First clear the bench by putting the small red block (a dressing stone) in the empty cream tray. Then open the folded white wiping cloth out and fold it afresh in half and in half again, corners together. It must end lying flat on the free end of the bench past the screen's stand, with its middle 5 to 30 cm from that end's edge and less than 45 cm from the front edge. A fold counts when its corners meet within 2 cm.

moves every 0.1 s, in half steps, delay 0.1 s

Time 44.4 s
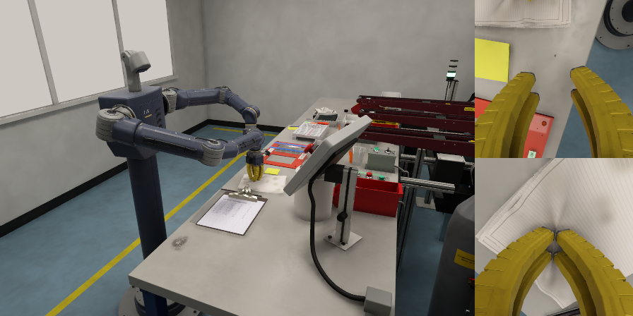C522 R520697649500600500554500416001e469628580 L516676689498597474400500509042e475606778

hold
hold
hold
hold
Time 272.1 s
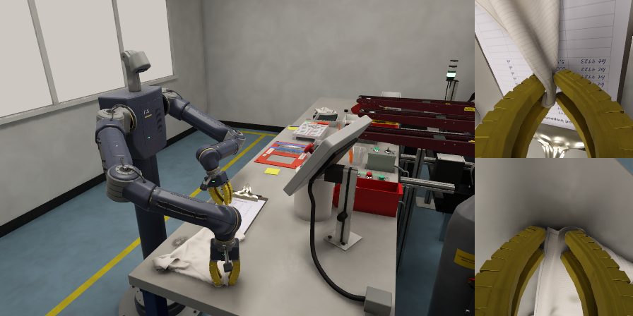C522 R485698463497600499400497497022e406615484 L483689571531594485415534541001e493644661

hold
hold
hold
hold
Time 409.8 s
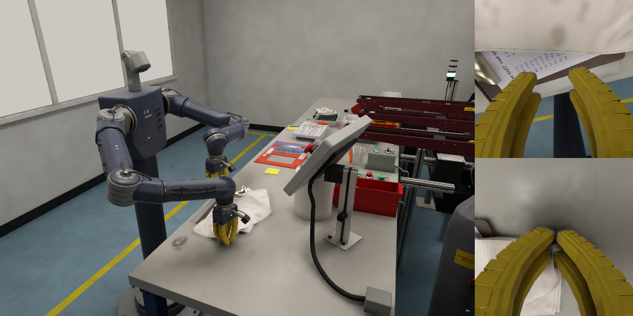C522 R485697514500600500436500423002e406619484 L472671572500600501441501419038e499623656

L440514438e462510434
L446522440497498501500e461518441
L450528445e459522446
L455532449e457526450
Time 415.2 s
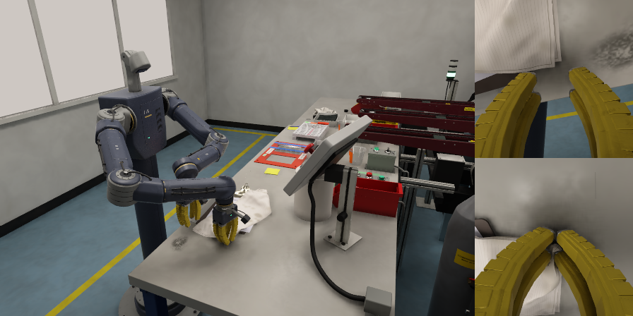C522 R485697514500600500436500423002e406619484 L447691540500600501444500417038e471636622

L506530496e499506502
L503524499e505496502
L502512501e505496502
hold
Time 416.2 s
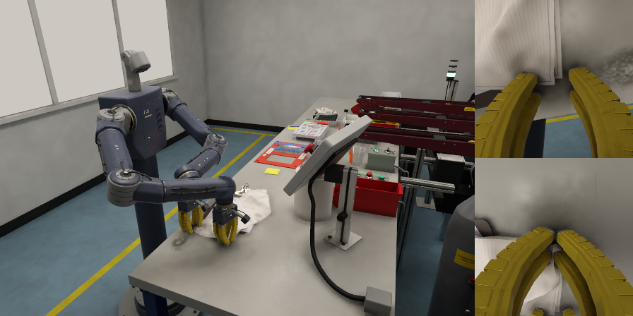C522 R485697514500600500436500423002e406619484 L448697539501600501445501417037e470636621

hold
hold
hold
hold
R500500500
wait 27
L504508502497500501480
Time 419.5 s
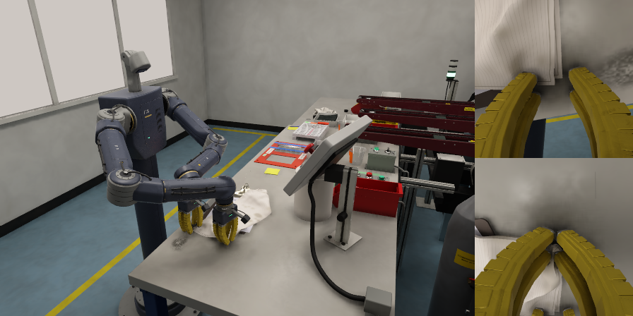C522 R485696514500600500436500423002e406619484 L448697539501600501445501417037e470636621

hold
hold
hold
hold
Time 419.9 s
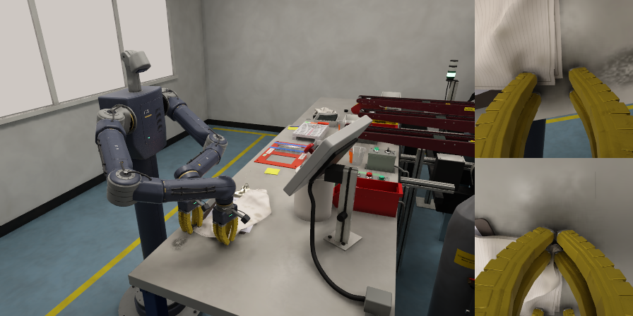C522 R485696514500600500436500423002e406619484 L448697539501600501445501417033e470636622

hold
L498506499499500502490
L498506499499500502490
L498506499499500502493
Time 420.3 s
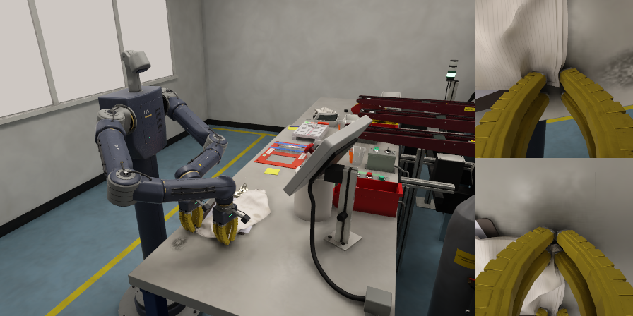C522 R485696514500600500436500423002e406619484 L449697539501600501445501417013e470636622

L498504499497500501493
hold
hold
hold
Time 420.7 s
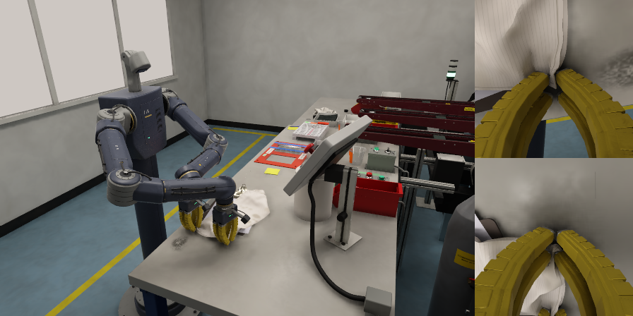C522 R485696514500600500436500423002e406619484 L449697539500600500444501417006e471637622

hold
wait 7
L498504499499498502490
hold
hold
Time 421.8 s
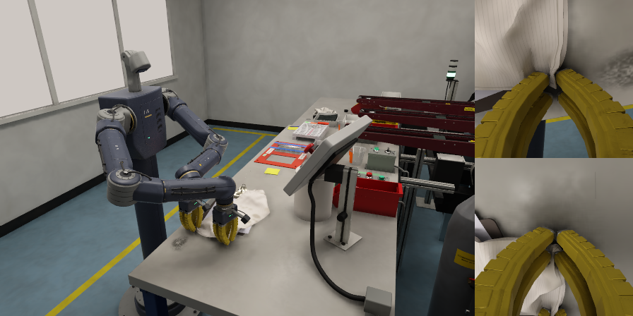C522 R485697514500600500436500423002e406619484 L449697539500600500445500417006e471637622

hold
hold
L499504502500500500500
hold
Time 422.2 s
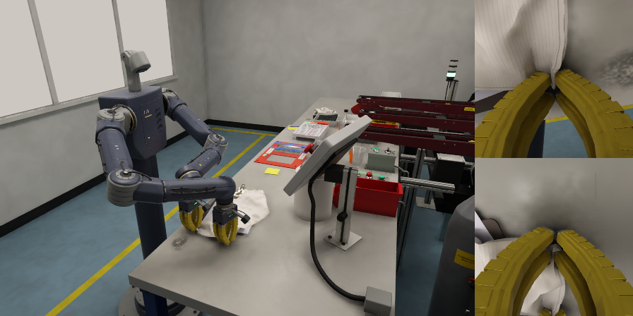C522 R485697514500600500436500423002e406619484 L449697539500600500445500417001e471637622

hold
hold
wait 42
R500498500 L500502500
R500488500500498500500 L500492500
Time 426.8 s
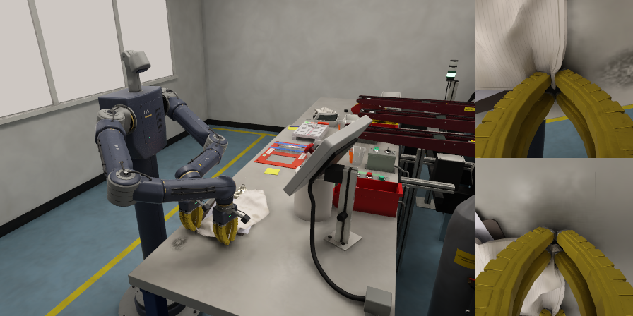C522 R485697514500600500436500423002e406619484 L448697539500600500445500417001e471637622

R497478501500496500500 L503478499
R497474501500496500500 L503470499
R498474504500494500500 L503468499
R499472502500494500500 L504468500
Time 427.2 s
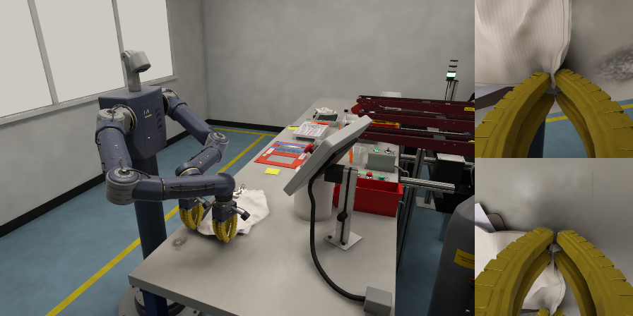C522 R484693514500600500438500422002e405617483 L449694539500600500445500417001e472634622

R499474502500496500500 L504470500
L502482501
R500496500
R500500500 L500498500
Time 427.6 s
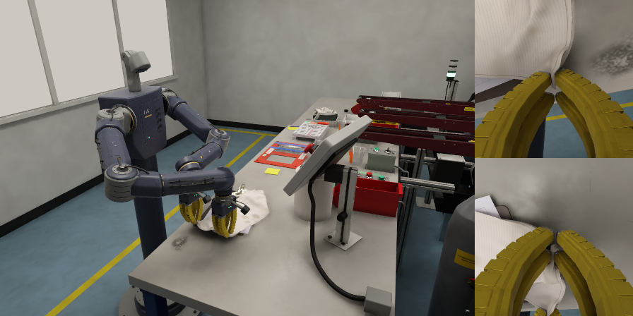C522 R484688515500600500440500420002e405614483 L449688539500600500445500417001e474630622

hold
hold
hold
hold
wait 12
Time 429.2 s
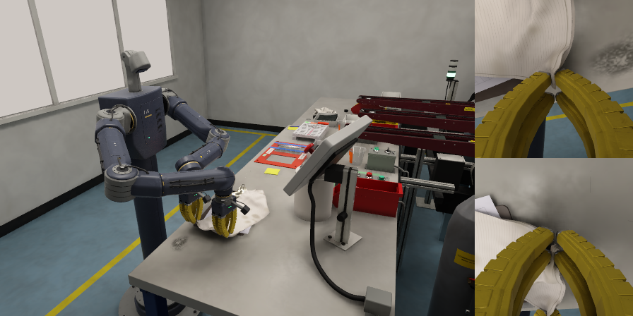C522 R484688515500600500440500420002e405614483 L449688539500600500445500417001e474630622

hold
hold
hold
hold
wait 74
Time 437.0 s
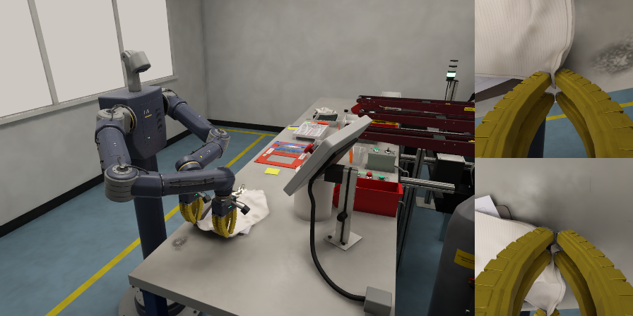C522 R484688515500600500440500420002e405614483 L449688539500600500445500417001e474630622

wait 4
R498474499497502497500 L502474505495506498500
R498448499494504495500 L503448512491512496500
R496432498493506492500 L504436515489514495500
R493434497493510492500 L503434512491514496500e528472520
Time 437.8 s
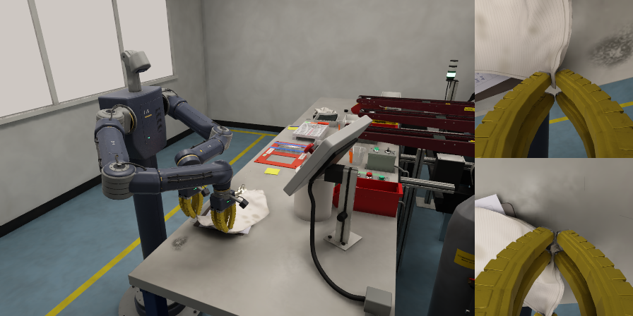C522 R484681515503600497439500421002e404612482 L450680541502600496440498420001e477627624

R486430492493518490500 L503428512492520494500
R479422488495524487500 L505424513492526490500
R473418483498528486500 L503420512492530488500
R469418481498530486500 L504418511492530488500e521454512
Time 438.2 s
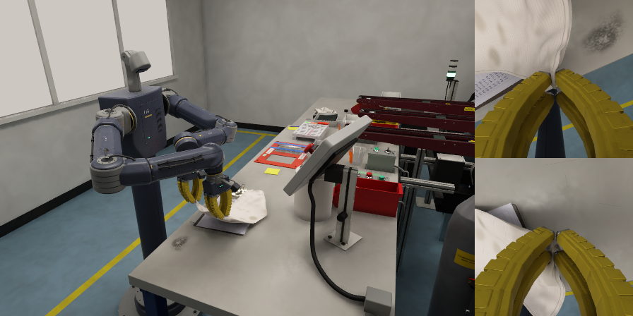C522 R480665513512599491428502430002e398605479 L451665543507599487428496431001e483619627

R472416480498532486500 L506416511491530487500e518458513
R471416482498532486500 L506416511492530488500e517456512
R466418482500530485500 L505418509493530486500e514452508
R464420483500530485500 L504420506494530484500e509450504
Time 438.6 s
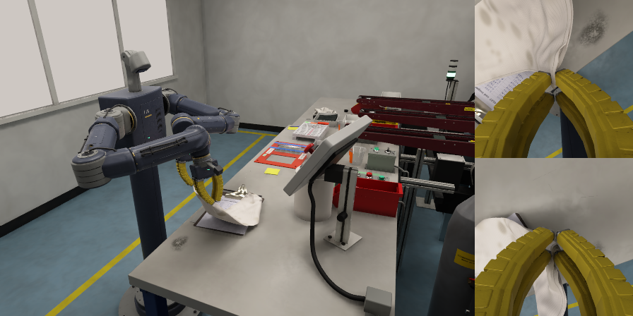C522 R474646509521597486415511449002e388598476 L452646546513597479414500449001e487609630

R459422484503530484500 L499422502497530483500e503446497
R456424485506530483500 L501424498500530480500e497444492
R452424485508530482500 L500424496500530480500e495444491
R451424487508530482500 L500424496500530480500e494446493
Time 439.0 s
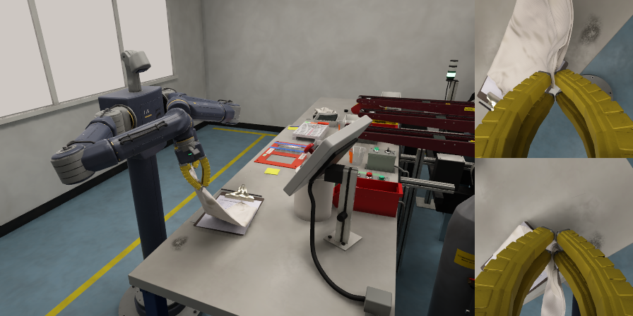C522 R464630505530594483408524469002e375594473 L452630546520594473405511470001e488598630

R453424487508528482500 L502424496498530479500e494450495
R453426487507528484500 L500426496498530479500e494454495
R453426487508530482500 L500426496498528479500e491456496
R454428490508530482500 L498426495500528480500e490456493
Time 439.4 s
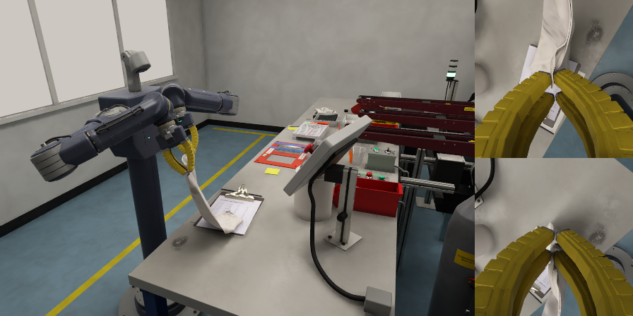C522 R454613503539590481408538491002e362590473 L452613545527590467404525491001e487588629

R454432495509526484500 L494430493503524479500e485446493
R455434497508522486500 L495434491505520480500e484426497
R454436499508520488500 L493436492505520480500e481428498
R454438499508520488500 L493436492505520480500e480440495
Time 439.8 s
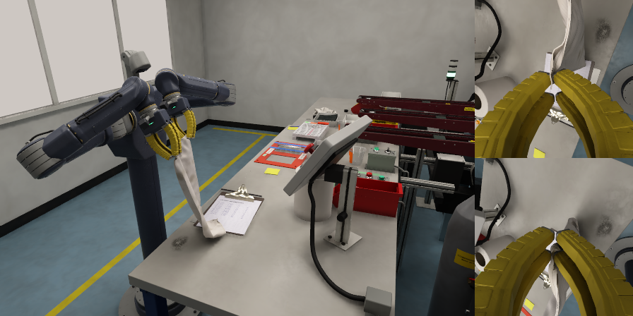C522 R444598501546586479414549511002e353588473 L451598544534587463409539509001e484575628

R456438500508522488500 L493438490505520480500e478436499
R456438500508522486500 L492436490504520482500e478436501
R455436502508522486500 L491436491506520483500e477448498
R460442502508520488500 L493442492506518483500e477454498
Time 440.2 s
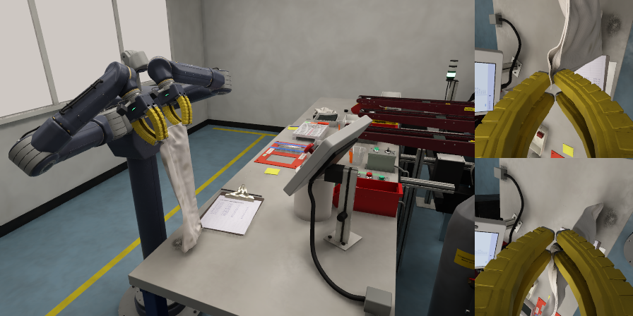C522 R434585501551582476422557527002e347586474 L449584542540583461417551524001e480561628

R476464500505512494500 L496464494503512488500e486468502
Le495488502
hold
hold
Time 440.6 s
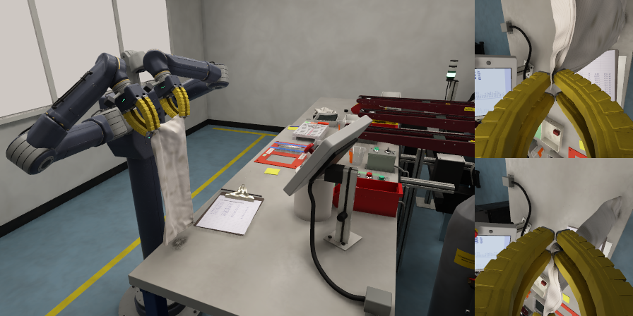C522 R430578501553581475427559535002e346584475 L449578541543581460423556531001e476555628

R500498500
hold
R500500500
hold
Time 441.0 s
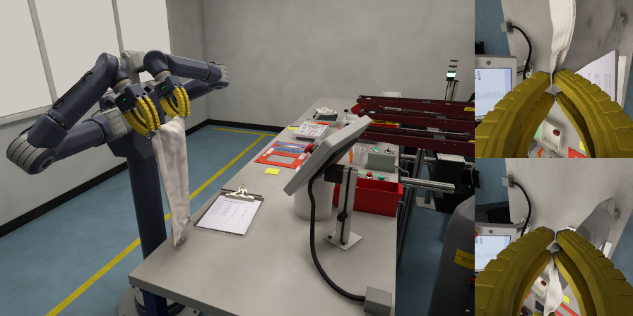C522 R430578501553581475427559535002e346584475 L449578541543581460423556531001e476555628

hold
hold
hold
hold
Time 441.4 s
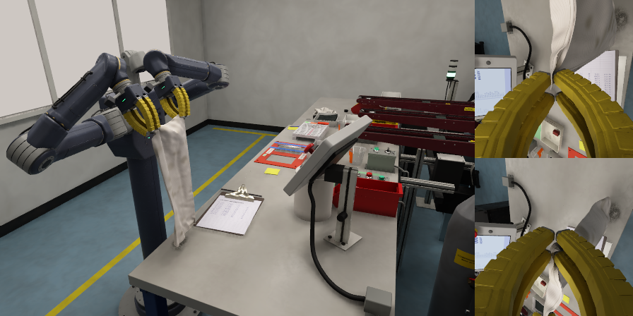C522 R430578501553581475427559535002e346584475 L449578541543581460423556530001e476555628

hold
hold
hold
hold
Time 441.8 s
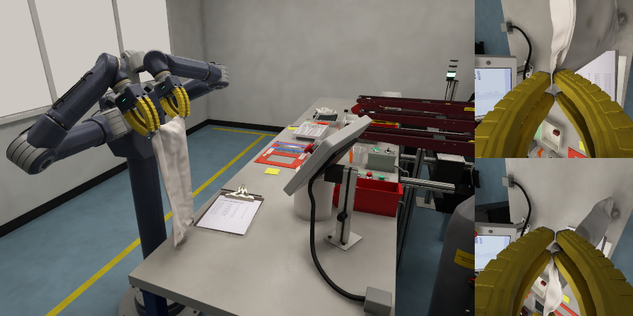C522 R430578501553581475427559535002e346584475 L449578541543581460423556530001e476555628

hold
hold
hold
hold
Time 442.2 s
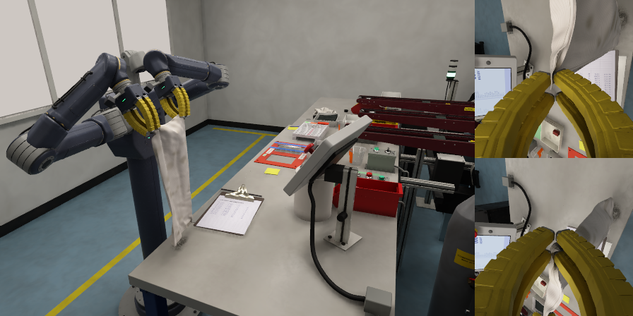C522 R430578501553581475427559535002e346584475 L449578541543581460423556530001e476555628

hold
hold
hold
hold
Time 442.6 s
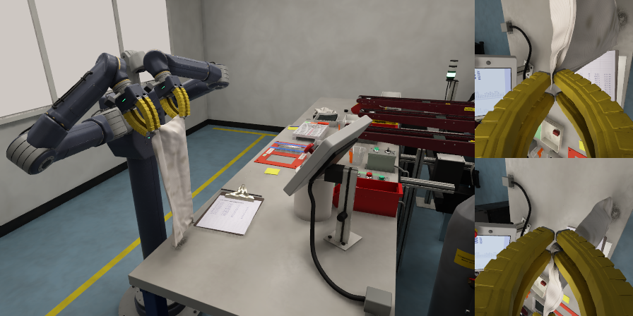C522 R430578501553581475427559535002e346584475 L449578541543581460423556530001e476555628

hold
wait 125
R475504513507498503500 L474502514501502507500
R447506524516498509500 L446506526503504517500
R434506529519496511500 L433506531504504520500e498490504
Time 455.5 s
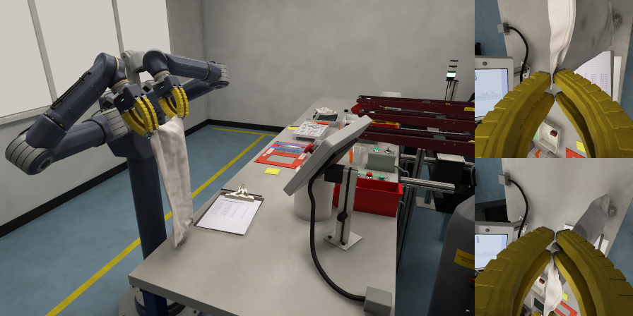C522 R426579503552583478425556536002e345585475 L445579543539583460421553531001e476554629

R438508531519496511500 L437508528504504520500e497494501
R438510531519496511500 L438508529503504521500e499494502
R438508531518496513500 L435508532505504522500e499496502
R438510529520496514500 L438510529506502520500e498500499
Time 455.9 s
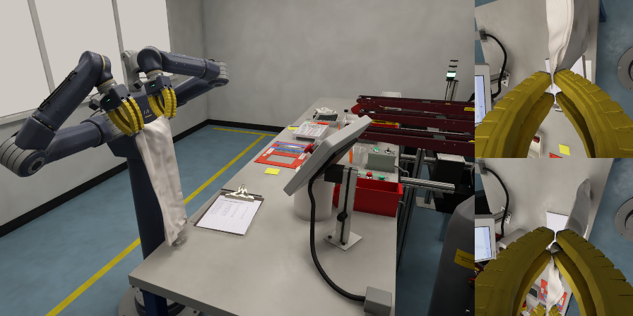C522 R412580510546588491421545541002e337587476 L431580549526588461415540535001e476552629

R444514527520496514500 L445514525504504520500e500506496
R455526521515496511500 L455524521503504517500e506518496
R472538514508498512500 L471538515503502512500e510530493
R486550507503500512500 L486550507505502509500e513542491
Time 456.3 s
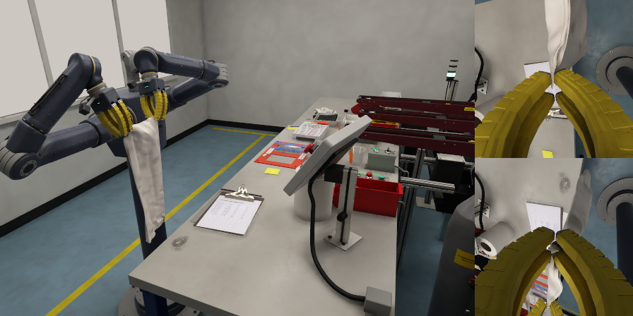C522 R402585515538592502416534543002e330590478 L420584554513592463412528538001e476553629

R497554503501500512500 L497556501504502506500e515548491
R505552498500500509500 L506552496502500505500e516548494
R515542491499500506500 L515542491e513542495
R532526482496500500500 L533526484500498496500e511528500
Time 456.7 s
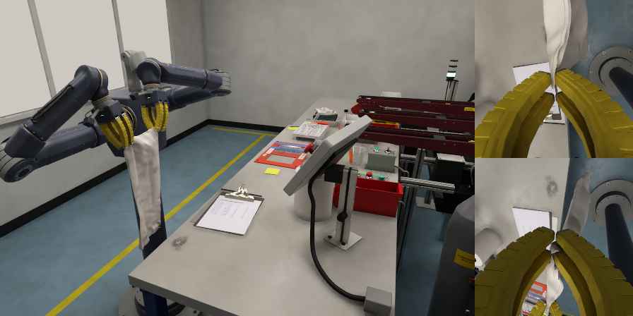C522 R402596515531595503414526543002e325593479 L420596554509593464411523539001e479563627

R550510477492502494500 L550512477499498488500e507514503
R561502473491502491500 L559502472498498486500e505508502
R562498471491502491500 L562500471499498484500e504508502
R562496469491502491500 L562498469497498483500e504508502
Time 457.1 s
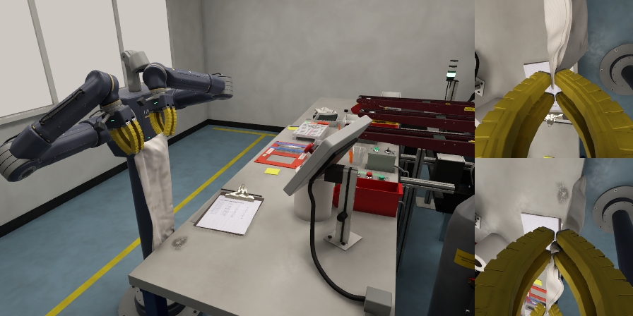C522 R412598510533594498415531542002e329592478 L431598549517592464412531537001e481567627

R564498470491502491500 L564496470496498485500e504512502
R564498470491502491500 L564496470497498488500e506516501
R564496470491500491500 L564496470496498489500e507522499
R562494469493500492500 L562498471496498489500e505524498
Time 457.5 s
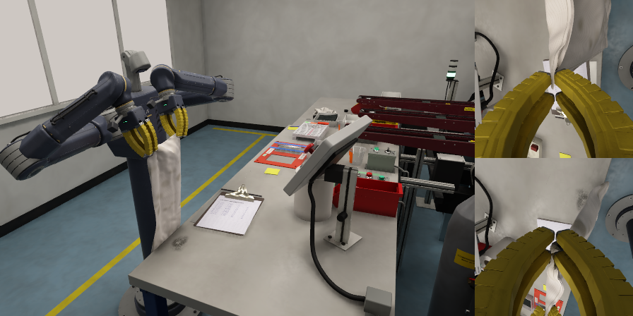C522 R426598504538592492417538541002e337590476 L445597543526589463415540536001e482570627

R562494471493502492500 L562496471496498489500e505524498
R562494471493502492500 L562496469495498491500e503526497
R562496469493502492500 L562496471497498492500e502528495
R562500469494502495500 L562500471497498492500
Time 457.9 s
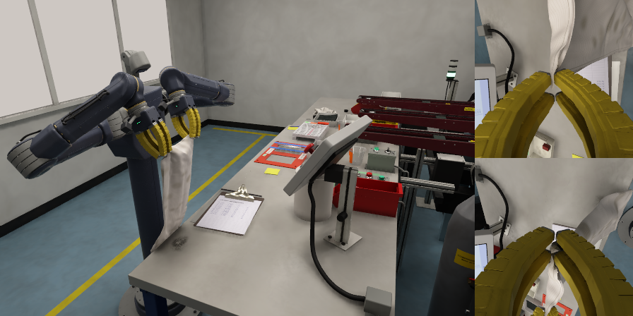C522 R439597497542590487419544540002e345588474 L458597536532586461418546533001e483575627

R562504471492502494500 L560504470495500491500
R558516474492502494500 L556516473494500493500
R553530476494500495500 L553530476496500494500
R549542474494500495500 L551542475495500496500e502560495
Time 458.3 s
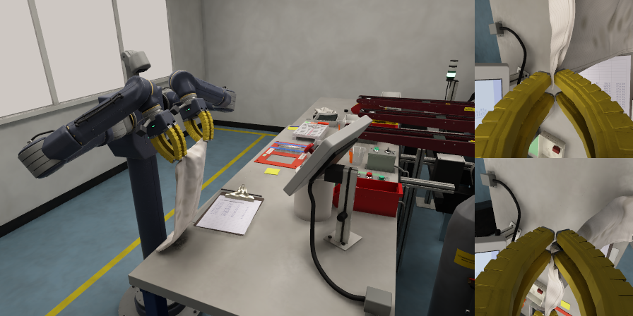C522 R452599491545587482421548538002e354587473 L471599530536584460420550532001e484582626

R548548476494502493500 L548548476495500496500e502566496
R547550478494502493500 L547550478495500496500
R547550478494500495500e516508499 L547550478495500496500
R545550479495500496500 L545550479
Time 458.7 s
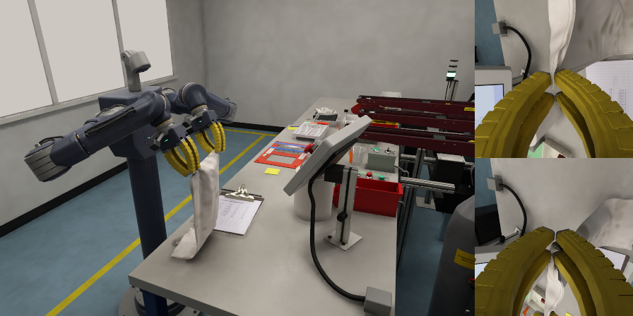C522 R463610486548585478423553537002e358590473 L481609525539582458421553531001e484594625

R541548481 L542550480496500498500
R537550482499500497500 L538552480
R537550482 L537552482497500497500
R534550483499500497500 L534550483
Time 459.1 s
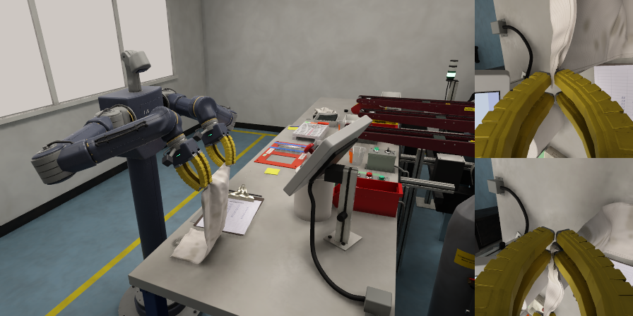C522 R472620482549584477424554536002e362593473 L491620521539581457421554530001e483604625

R534550483 L533550484
R536550483 L536550483
R533548484498500499500 L533546484498500499500
R519530491 L520530489
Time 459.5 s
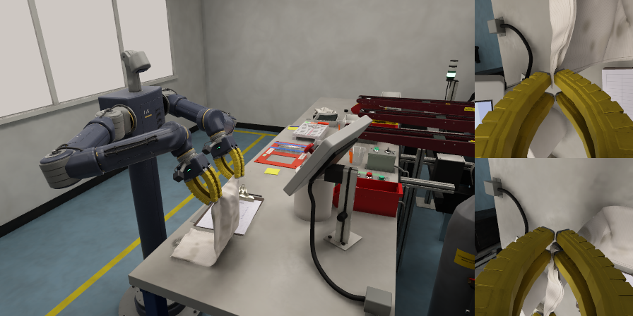C522 R480631478550584477424555536002e367596473 L498631517540581457422555530001e482610624

hold
R500498500
L499498502498500499500
hold
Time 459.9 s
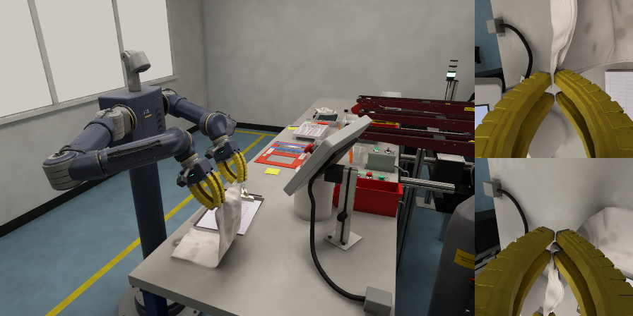C522 R481634477550583476425555535002e368598473 L500634516540580456422556530001e482612624

hold
hold
hold
hold
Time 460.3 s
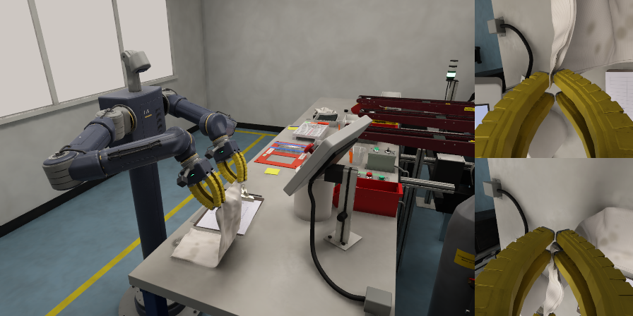C522 R481634477550583476425555535002e368598473 L500634516541580455422556529001e482613625

hold
hold
hold
hold
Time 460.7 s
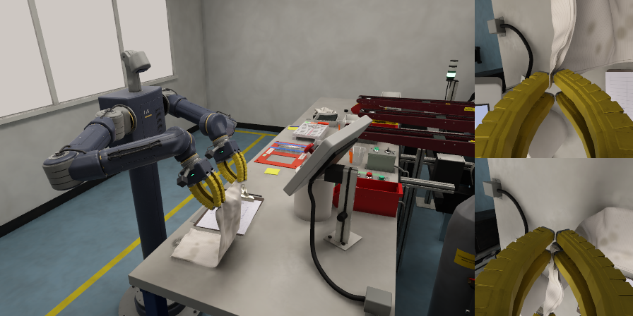C522 R481634477550583476425555535002e368598473 L500634516541580455422556529001e482613625

hold
hold
hold
hold
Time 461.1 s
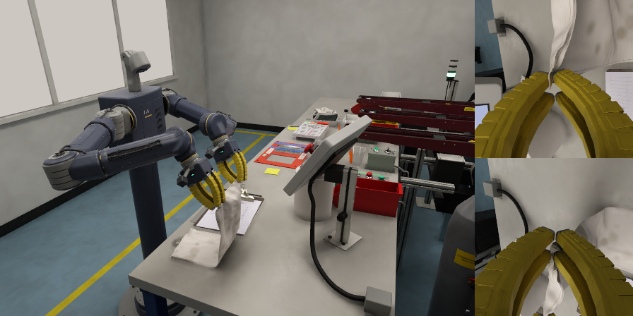C522 R481634477550583476425555535002e368598473 L500634516541580455422556529001e482613625

hold
hold
hold
hold
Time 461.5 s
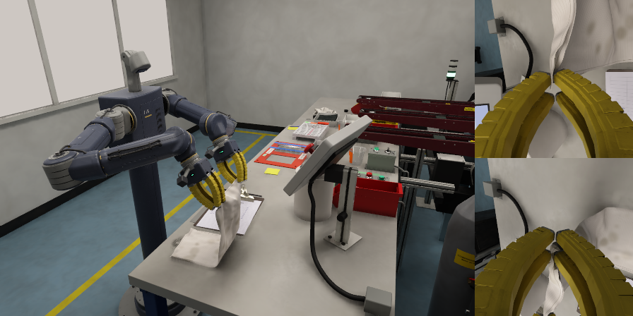C522 R481634477550583476425555535002e368598473 L500633516541580455422556529001e482613625

hold
hold
hold
hold
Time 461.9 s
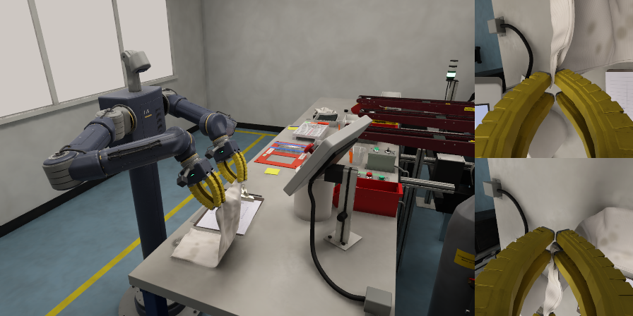C522 R481634477550583476425555535002e368598473 L500634516541580455422556529001e482613625

hold
hold
hold
hold
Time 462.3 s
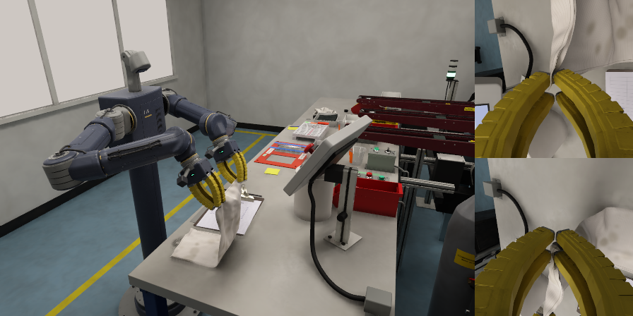C522 R481634477550583476425555535002e368598473 L500634516541580455422556529001e482613625

hold
hold
hold
hold
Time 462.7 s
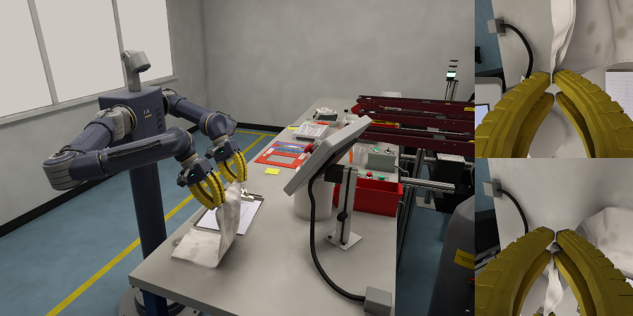C522 R481634477550583476425555535002e368598473 L500634516541580455422556529001e482613625

hold
hold
hold
hold
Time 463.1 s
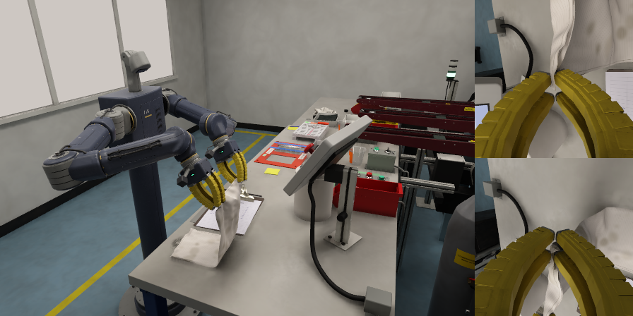C522 R481634477550583476425555535002e368598473 L500634516541580455422556529001e482613625

hold
hold
hold
hold
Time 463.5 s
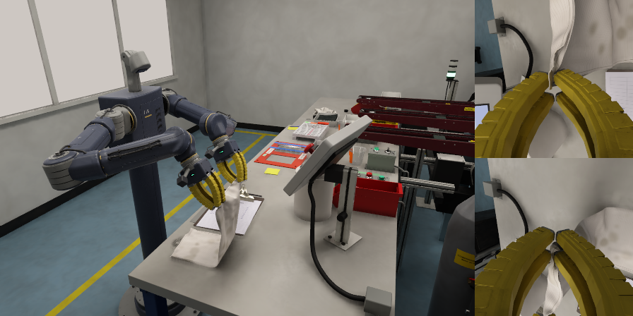C522 R481634477550583476425555535002e368598473 L500633516541580455422556529001e482613625

hold
hold
hold
hold
hold
